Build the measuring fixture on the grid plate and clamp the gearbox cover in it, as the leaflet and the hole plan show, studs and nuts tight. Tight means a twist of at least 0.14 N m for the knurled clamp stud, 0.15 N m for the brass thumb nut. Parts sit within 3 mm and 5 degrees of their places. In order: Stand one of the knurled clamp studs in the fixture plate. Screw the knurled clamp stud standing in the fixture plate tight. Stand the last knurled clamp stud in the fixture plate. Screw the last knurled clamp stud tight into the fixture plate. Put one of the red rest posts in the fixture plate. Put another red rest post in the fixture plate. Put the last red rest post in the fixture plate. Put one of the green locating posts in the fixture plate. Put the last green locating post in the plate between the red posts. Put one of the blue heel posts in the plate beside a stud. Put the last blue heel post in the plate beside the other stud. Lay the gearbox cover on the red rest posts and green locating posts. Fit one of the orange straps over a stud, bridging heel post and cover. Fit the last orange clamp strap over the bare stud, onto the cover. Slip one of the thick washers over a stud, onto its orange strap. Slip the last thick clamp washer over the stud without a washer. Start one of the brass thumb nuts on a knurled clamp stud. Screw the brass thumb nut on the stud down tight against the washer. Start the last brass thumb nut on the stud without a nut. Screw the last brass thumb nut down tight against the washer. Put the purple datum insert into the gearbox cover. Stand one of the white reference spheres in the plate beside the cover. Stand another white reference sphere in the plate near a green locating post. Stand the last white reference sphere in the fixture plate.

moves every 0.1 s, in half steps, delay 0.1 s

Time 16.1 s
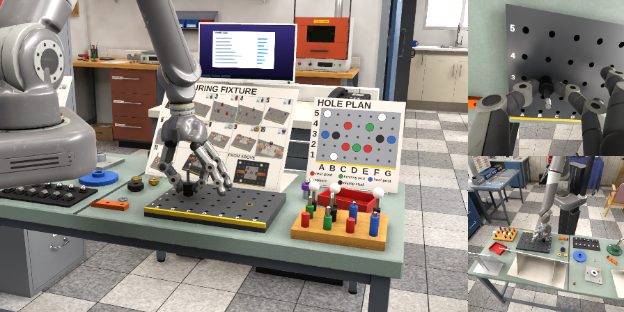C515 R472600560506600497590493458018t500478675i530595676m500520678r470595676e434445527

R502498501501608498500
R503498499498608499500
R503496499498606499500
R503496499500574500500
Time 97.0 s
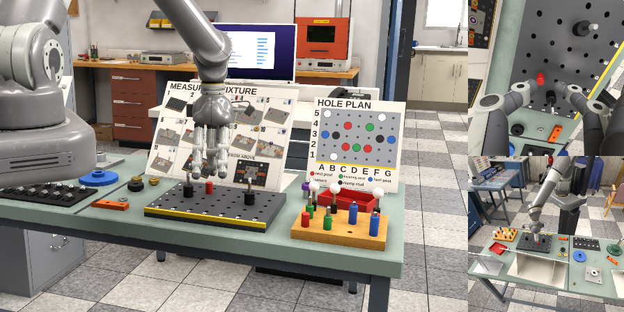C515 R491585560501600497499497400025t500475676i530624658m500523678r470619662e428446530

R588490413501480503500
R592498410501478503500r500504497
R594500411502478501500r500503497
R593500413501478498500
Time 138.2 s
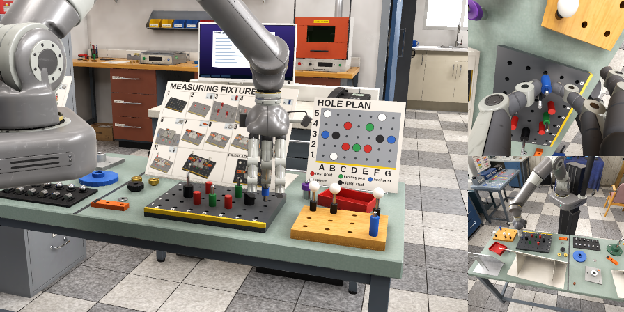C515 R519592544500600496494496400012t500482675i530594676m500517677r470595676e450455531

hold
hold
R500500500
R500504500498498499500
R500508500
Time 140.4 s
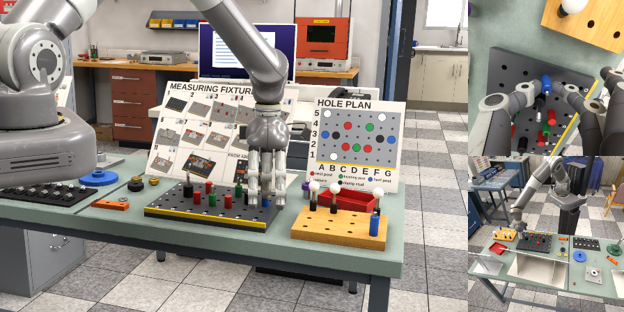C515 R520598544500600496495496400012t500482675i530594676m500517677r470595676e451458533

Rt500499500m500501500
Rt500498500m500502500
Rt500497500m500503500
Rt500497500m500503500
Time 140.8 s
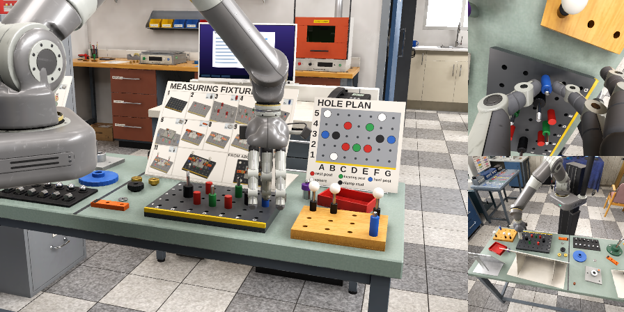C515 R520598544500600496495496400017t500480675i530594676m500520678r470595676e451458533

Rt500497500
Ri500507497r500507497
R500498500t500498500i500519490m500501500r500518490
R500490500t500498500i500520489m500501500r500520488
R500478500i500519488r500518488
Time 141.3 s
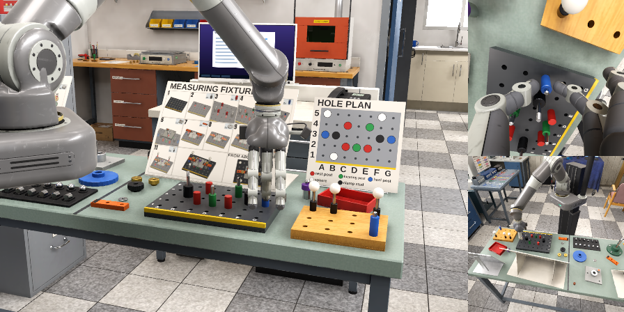C515 R520597544500600496495496400022t500477675i530606671m500522678r470606670e451458532

R501458498i500513490r500513490
R509442494500504500500t500499500i500509492r500509493
R534446472500512500500r500506495
R559460453500520500500i500505496
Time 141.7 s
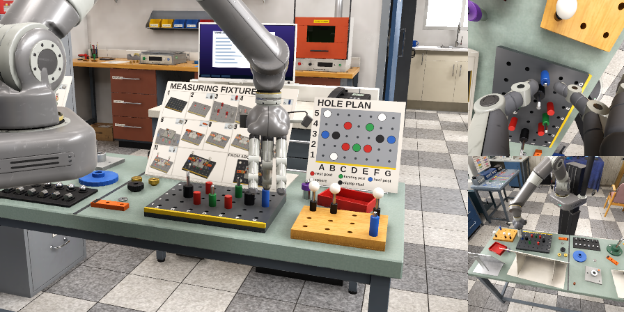C515 R521587543500600496492496400024t500475675i530619662m500523678r470622659e449453529

R578482439502528501500
R584496436502532501500
R587502436502534501500i500504496
R586500437503532499500
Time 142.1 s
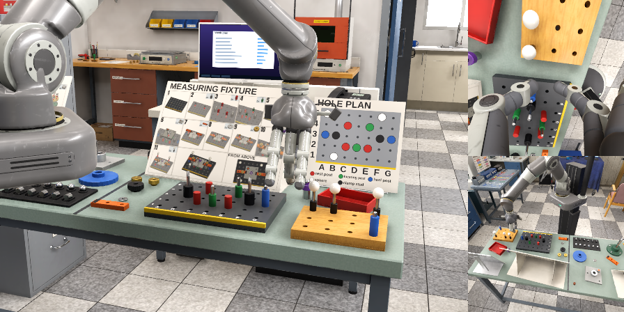C515 R538584530499600497471497404024t500475675i530622659m500523678r470624657e461458526

R584498434502532497500i500503497
R583498431502534497500i500505496
R585498432503534499500
R585502435501532498500i500503497
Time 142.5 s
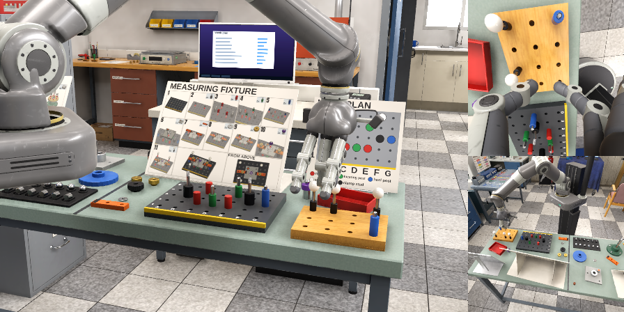C515 R557584515499600499447498415024t500475675i530624658m500523678r470624657e474466520

R577518441502528497500
R563536451502522497500
R539550468501512498500
R516554487
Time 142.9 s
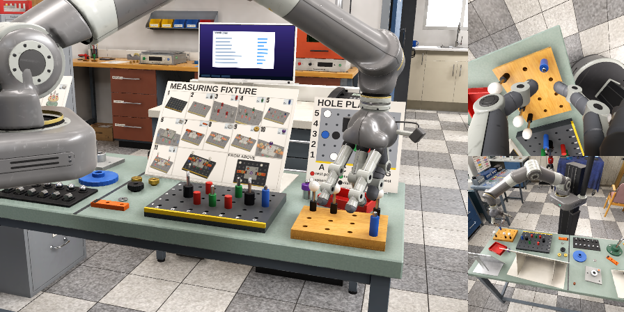C515 R572589503499600500432499427024t500475675i530625656m500523678r470624657e486477515

R503544499
R500528500
R500512500
hold
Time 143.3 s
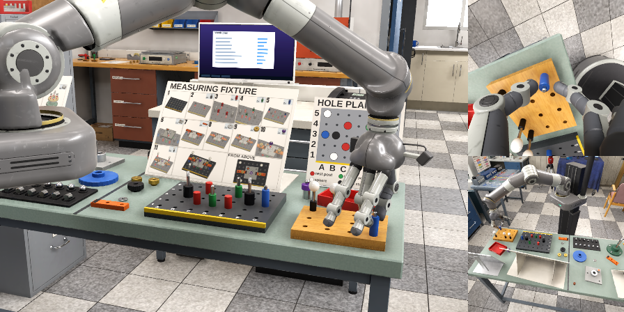C515 R573597502499600500432500427024t500475675i530625656m500523678r470624657e488481515

hold
hold
hold
R502502501t500504500m500496500
R503502502
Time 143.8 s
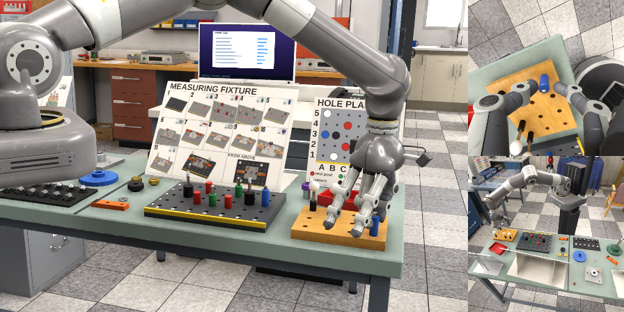C515 R573597502500600500432500427024t500475675i530625656m500523678r470624657e488481515

R503502502m500496500
Rt500504500m500495500
Rt500504500
Rt500499500m500499500
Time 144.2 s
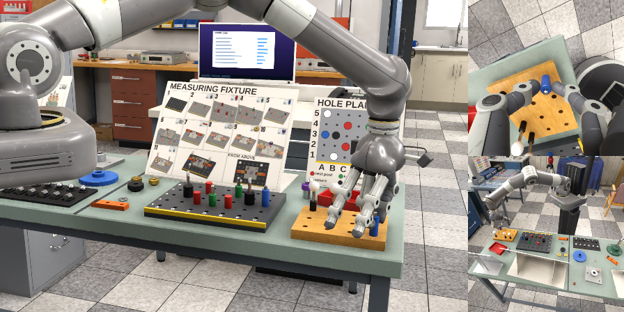C515 R574598503500600500432500427015t500479676i530625656m500518678r470624657e488481515

Rt500504499i500497503m500492497r500498502
Rt500510496i500493506m500483493r500493506
Rt500515494i500493506m500478490
Ri500492506r500492506
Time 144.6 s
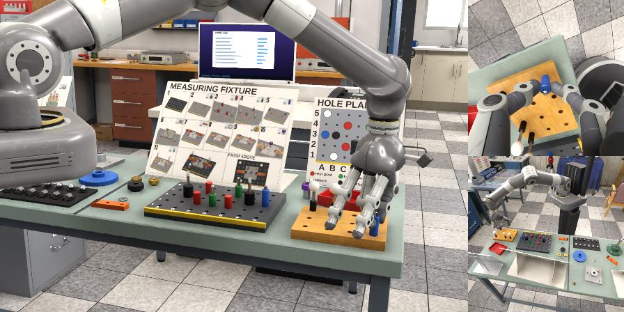C515 R574598503500600500432500427012t500480675i530620661m500516677r470619662e488481515

Rt500515494i500492506m500478490r500492506
Ri500492506r500492506
R500498500i500492505r500492505
R498490499t500514495i500492505r500492505
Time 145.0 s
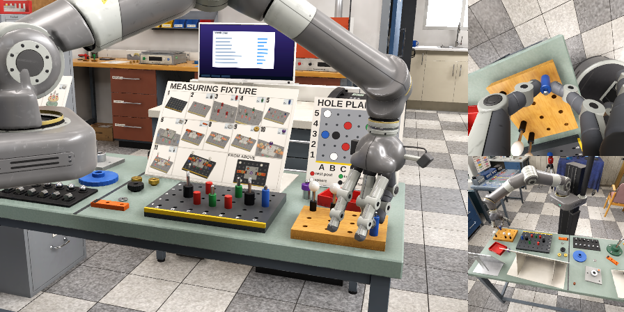C515 R574598503500600500432500427012t500481675i530611668m500516677r470610668e488481515

R498476499i500492505r500492505
R500458500i500492505r500492505
R502440501i500492504r500492504
R496414502
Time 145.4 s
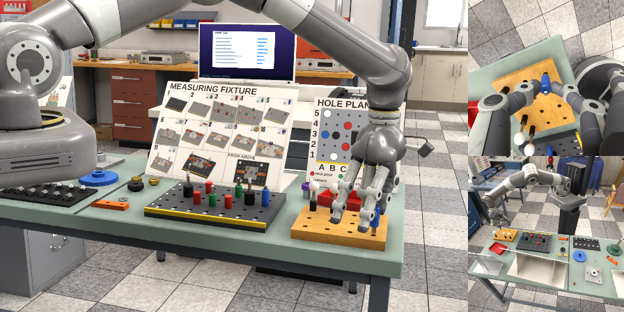C515 R574589503500600500432500427012t500481675i530601674m500516677r470600674e486476515

R484398509500498500500i500496502
R448424530500492500500i500496502r500496501
R408466554499486502500
R386496565498478503500
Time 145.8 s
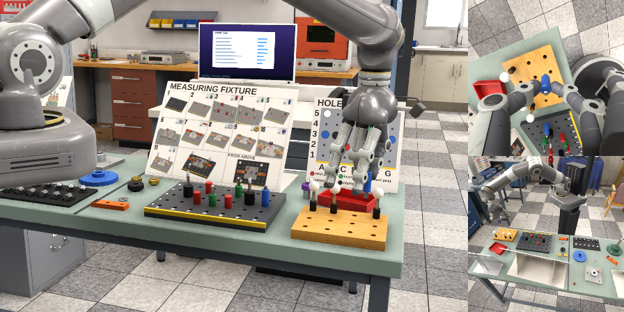C515 R563574509500600501436501423012t500481675i530596676m500516677r470595676e473462518

R379504565498472503500
R379502561498470503500
R382498560499470502500
R384498561499472502500
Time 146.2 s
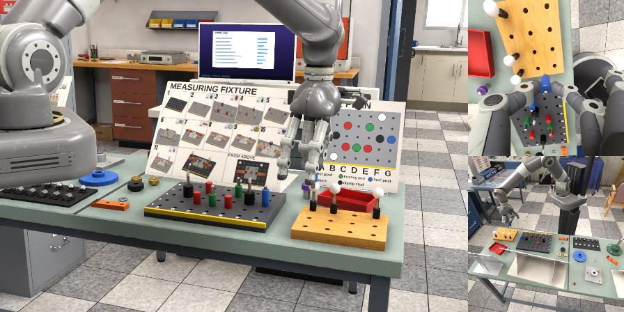C515 R537574523500600500454500411012t500481675i530595676m500516677r470594676e455450521

R384500561496472502500
R385500562496470502500
R385498562499470502500
R385498562499472502500
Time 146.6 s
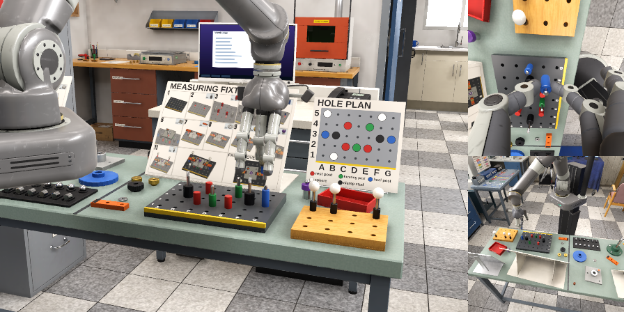C515 R512574536500600498475498403012t500481675i530595676m500516677r470594676e437441521

R386498561499472502500
R385500562498472503500
R384502561498472503500
R381504562499472502500
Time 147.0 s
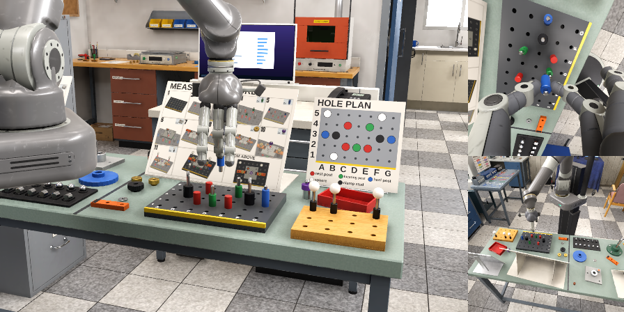C515 R486574550500600497496497400012t500481675i530595676m500516677r470594676e422436519

R382506560499474502500
R399526550499482502500
R424550538500488500500
R459570521
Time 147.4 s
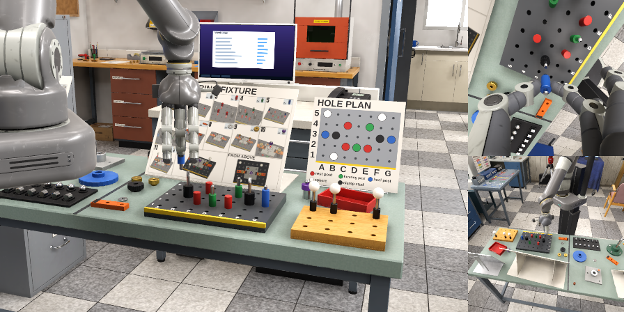C515 R464579561501600496511496401012t500481675i530595676m500516677r470594676e412437521

R488574507
R502558501
R504534501
R501514498
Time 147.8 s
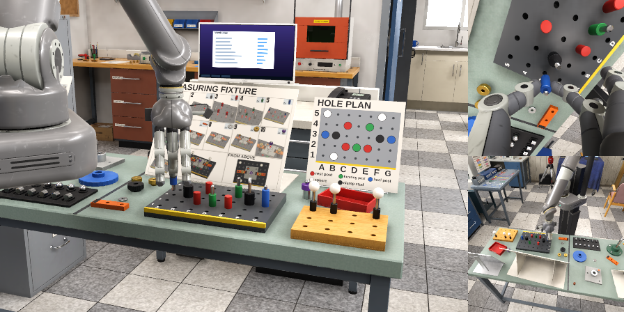C515 R463592562501600496512496401012t500481675i530595676m500516677r470594676e415444530

hold
hold
hold
R503500499
R503502499502500501500
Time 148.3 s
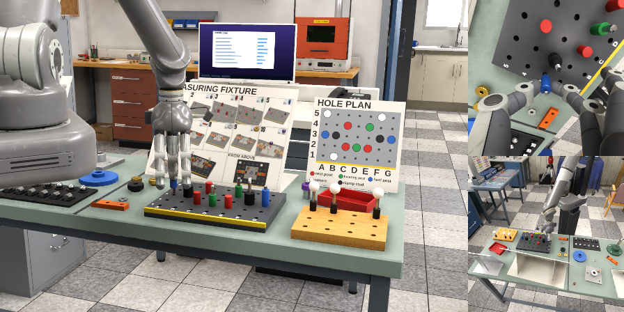C515 R462593562500600497512497401012t500481675i530595676m500516677r470594676e415444530

R502504501504500501500
R500506500
R498508499
R498510499
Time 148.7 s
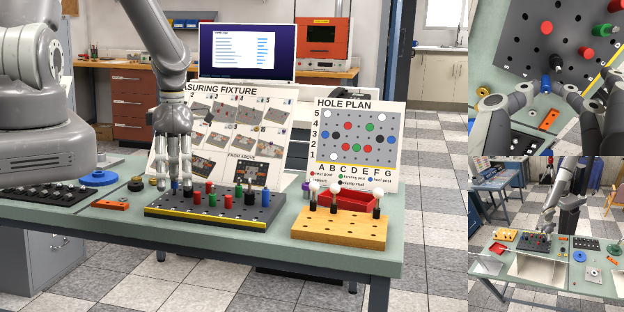C515 R463594562500600498512498401012t500481675i530595676m500516677r470594676e417444530

R500510500
R500510500
R500510500
R500510500
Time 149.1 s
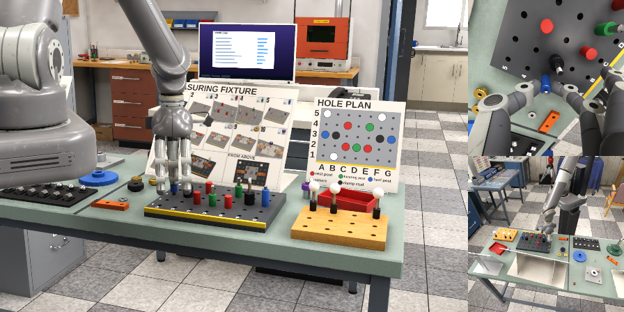C515 R462596562500600498512498401012t500481675i530595676m500516677r470594676e418445531

R500510500
R498510499
R498510499
R500500500
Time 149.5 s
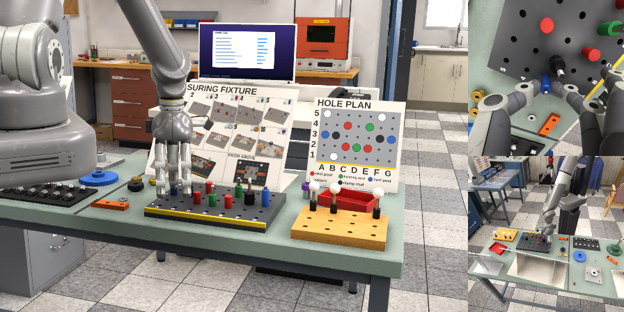C515 R462598562500600499512499401012t500481675i530595676m500516677r470594676e418446532

R500498500
hold
hold
hold
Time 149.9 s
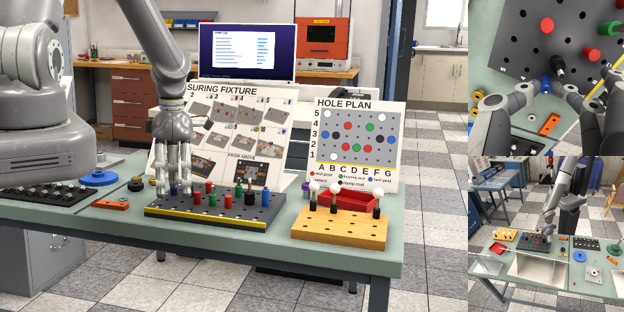C515 R462598562500600498512498401012t500481675i530595676m500516677r470594676e418446532

hold
Rt500510496m500485494
Rt500503499m500495499
Rt500499500m500501500
Rt500498500m500502500
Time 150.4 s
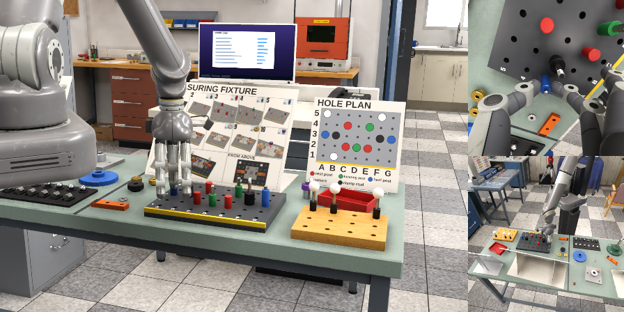C515 R462598562500600498512498401016t500479675i530595676m500518678r470594676e418446532

Rt500497500m500503500
Rt500495500i500502499m500504500r500502499
Rt500486500i500516492m500514500r500516492
Rt500486500i500522487m500514500r500520489
Ri500520487
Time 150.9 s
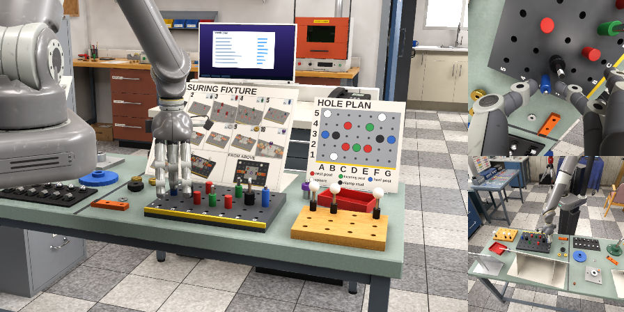C515 R462598562500600498512498401037t500469676i530609669m500529678r470606670e418446532

Ri500511491r500516489
Ri500508493m500502500
Ri500509493r500509493
R500498500m500501500
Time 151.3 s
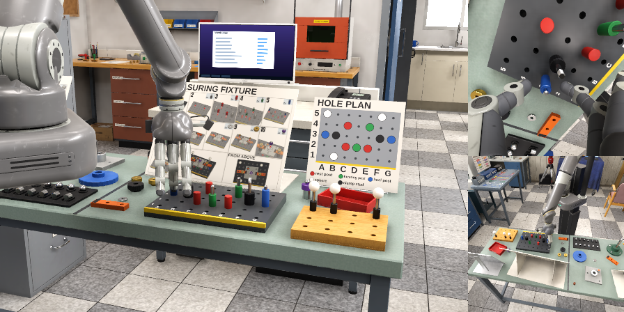C515 R462598562500600498512498401047t500464676i530616664m500534678r470622659e418446532

R498488499
R498476499r500501499
R498456499i500505496r500501499
R501434498
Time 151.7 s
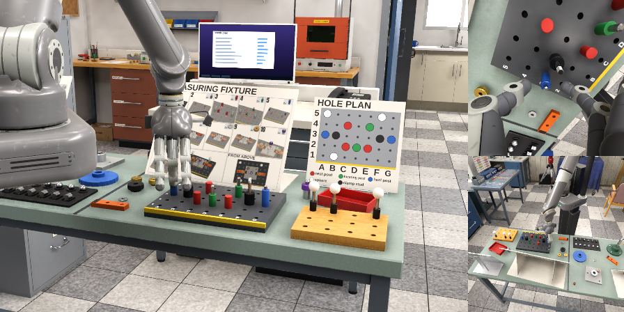C515 R462592562500600499512499401048t500464676i530622660m500534678r470624658e416443528

R502408501i500503497
R499390502
R493380510500496500500
R484384523498488499500
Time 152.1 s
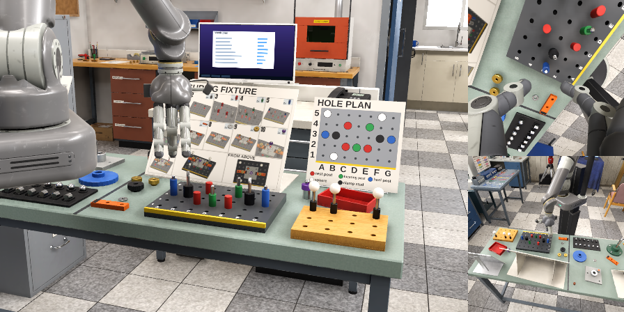C515 R462569563501600500513500401048t500463676i530625657m500535678r470625657e411432513

R465408544497470501500
R447438563497452501500
R441468573497440501500
R439488575497436501500
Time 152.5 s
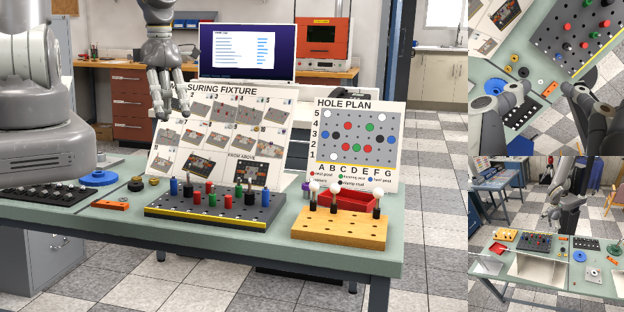C515 R452554576501600499544498410048t500463676i530625657m500535678r470625657e408429507

R442498572500434500500
R443500570500434500500
R444498568500436500500
R443498570500438500500
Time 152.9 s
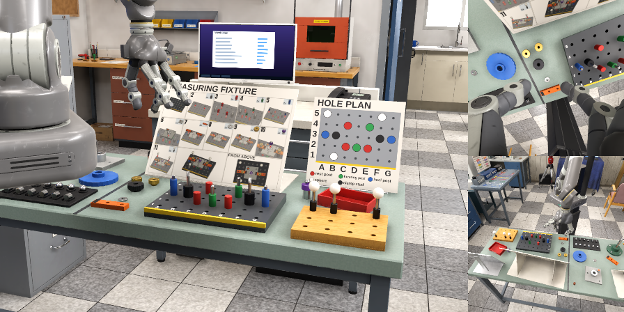C515 R439554591502600498582497443048t500463676i530625657m500535678r470625657e406433514

R443498573502436501500
R442498572502436501500
R443498570502438501500
R443500570500438500500
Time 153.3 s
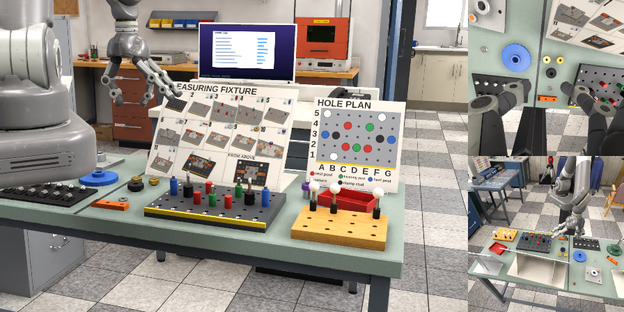C515 R426553607503600499599497489048t500463676i530625657m500535678r470625657e404438522

R443502570500436500500
R443502570502436501500
R443502570502436501500
R442500572502436501500
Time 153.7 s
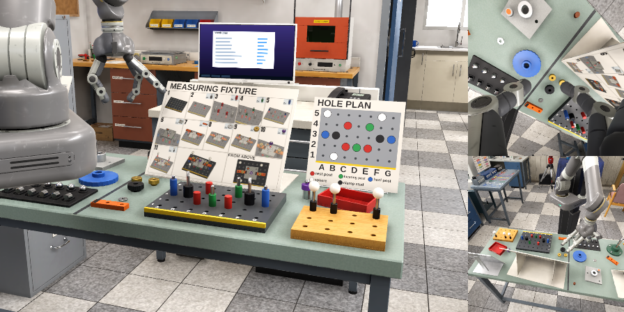C515 R413554623503600500593497538048t500463676i530625657m500535678r470625657e404446532

R442502572502436501500
R444506571503436499500
R445516574503438499500
R443534573502442501500
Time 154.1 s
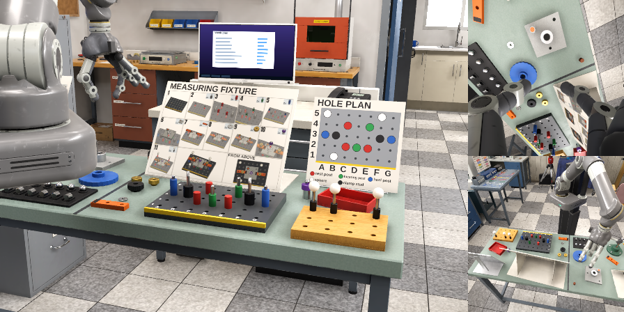C515 R400555639503600502564497577048t500463676i530625657m500535678r470625657e403458543

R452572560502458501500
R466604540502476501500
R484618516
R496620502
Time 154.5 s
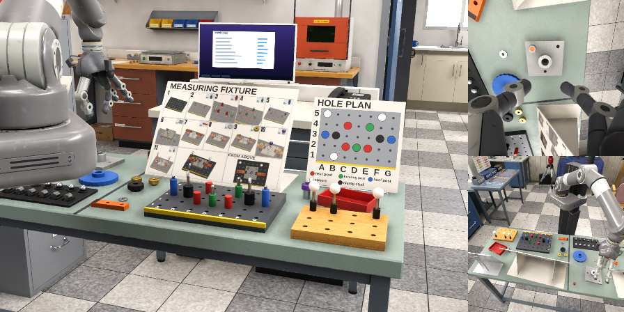C515 R392575648502600502545498589048t500463676i530625657m500535678r470625657e401476553

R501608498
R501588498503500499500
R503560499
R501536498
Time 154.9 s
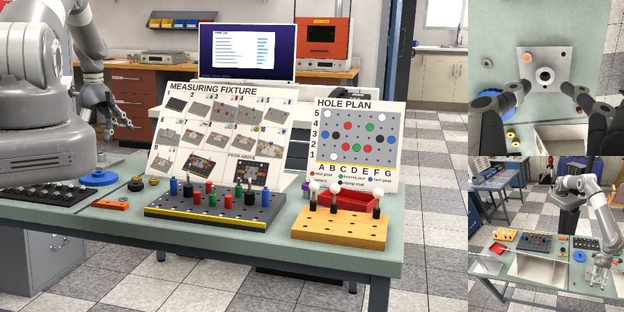C515 R392595648502600502545497589048t500463676i530625657m500535678r470625657e401485557

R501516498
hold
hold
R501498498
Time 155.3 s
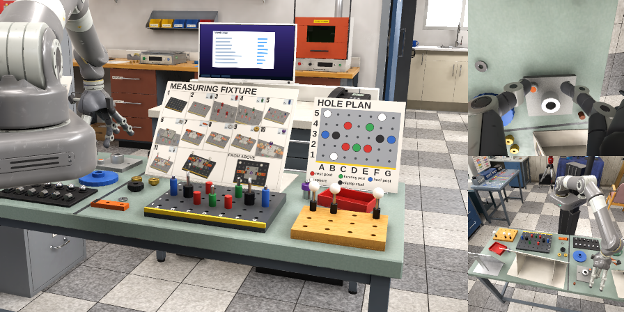C515 R392597648502600503545497589048t500463676i530625657m500535678r470625657e401486557

R506492499
R511486498
R532484493500498500500e509480494
R552488487500494500500
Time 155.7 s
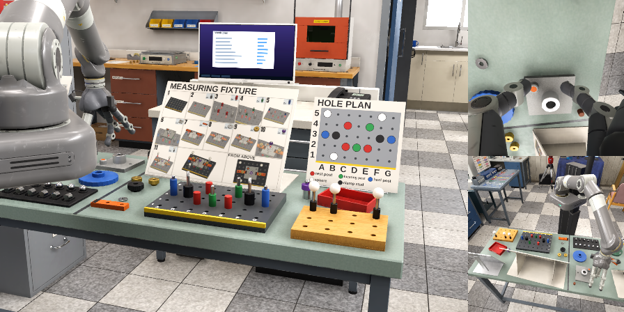C515 R395595648502600503545496589048t500463676i530625657m500535678r470625657e402483556

R562498487500494500500
R557506488500494500500
R537512491
R514514497
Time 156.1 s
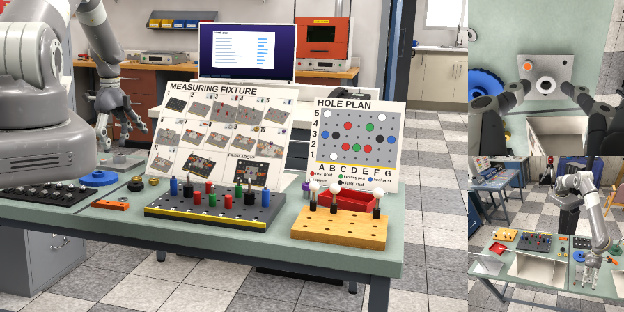C515 R407596645502600503541496591048t500463676i530625657m500535678r470625657e408480556

R503510499
hold
hold
R504506498
R507514497
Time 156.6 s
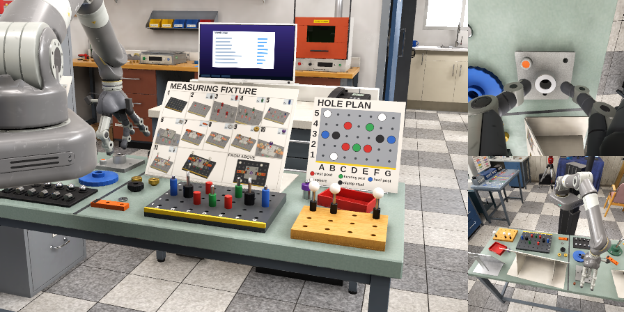C515 R407597645502600503541496591048t500463676i530625657m500535678r470625657e408481556

R508524498
R507528497
R504524498
R500516500
